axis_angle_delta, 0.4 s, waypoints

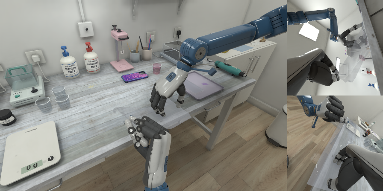R 553 -316 27, -10 -9 -99, 75 65 -14, 68, tips 21 21 177, 29 109 178, 6 111 178, -18 112 173, -39 115 155. L 667 -99 134, 84 -50 18, 50 61 -62, 0, tips 19 -55 178, 24 -72 178, 9 -63 92, -14 -60 82, -31 -59 74. Camera 546 229 507, 19 -77 -61, -97 -25 0

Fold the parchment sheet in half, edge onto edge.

right position: -0.1 -0.1 -0.4; rotation: -0.84 0.52 -0.16 1.0; gripper: 7.0; thumb: 0.0 0.0 0.0; index: 0.1 0.5 0.1; middle: 0.0 -0.1 0.0; ring: 0.0 0.0 0.0; little: 0.0 0.0 0.0
left position: -2.5 -3.1 2.9; rotation: 0.78 -0.62 -0.03 17.3; thumb: 0.3 -1.0 -0.3; index: 0.1 0.7 -0.3; middle: 0.0 0.1 0.1; ring: -0.1 0.0 0.0; little: 0.0 0.0 0.0
